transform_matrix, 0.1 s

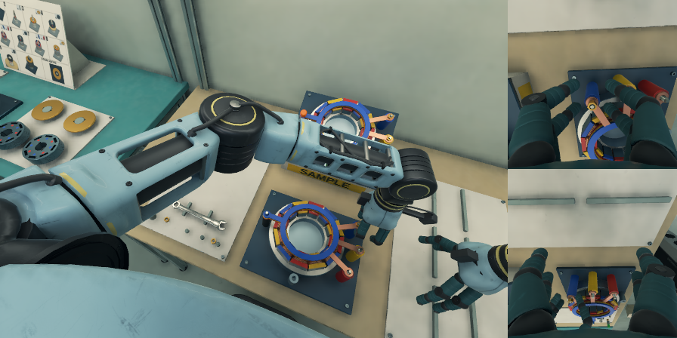R 351 -291 987, 0 26 -97, -100 1 0, 112, tips 19 -66 132, 19 66 131, -19 66 131, -19 -66 131. L 409 -155 976, -1 -8 -100, -100 5 0, 32, tips 18 24 131, 19 -24 131, -19 -24 131, -19 24 131. Base. Camera 119 24 1530, 51 21 -83, 38 -93 0
right matrix: -0.010 -1.000 0.001 0.351 -0.967 0.010 0.256 -0.291 -0.256 0.002 -0.967 0.987; gripper: 0.112; thumb: 0.019 -0.066 0.132; index: 0.019 0.066 0.131; middle: -0.019 0.066 0.131; ring: -0.019 -0.066 0.131
left matrix: -0.054 -0.999 -0.007 0.409 -0.995 0.054 -0.083 -0.155 0.083 0.002 -0.997 0.976; gripper: 0.032; thumb: 0.018 0.024 0.131; index: 0.019 -0.024 0.131; middle: -0.019 -0.024 0.131; ring: -0.019 0.024 0.131
base: 0.000 0.000 0.000

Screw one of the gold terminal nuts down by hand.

right index: 0.019 0.066 0.132; middle: -0.019 0.066 0.132; ring: -0.019 -0.067 0.131
left matrix: 0.404 -0.914 0.030 0.417 -0.911 -0.405 -0.076 -0.153 0.082 0.003 -0.997 0.975; middle: -0.019 -0.023 0.131
